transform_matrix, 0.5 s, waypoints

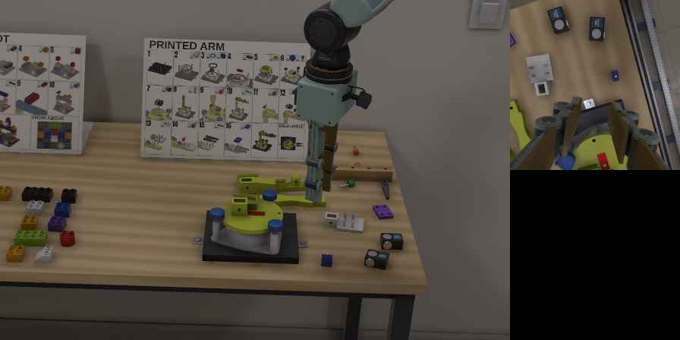R 641 -341 961, 0 -1 -100, 43 91 0, 40. Base. Camera 789 1162 1813, -1 -88 -48, -100 -1 4
matrix: -0.905 0.425 0.004 0.641 0.425 0.905 -0.005 -0.341 -0.006 -0.003 -1.000 0.961; gripper: 0.040
base: 0.000 0.000 0.000

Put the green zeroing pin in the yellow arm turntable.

matrix: -0.905 0.425 0.001 0.641 0.425 0.905 -0.005 -0.341 -0.003 -0.004 -1.000 0.961
base: -0.047 0.000 0.000
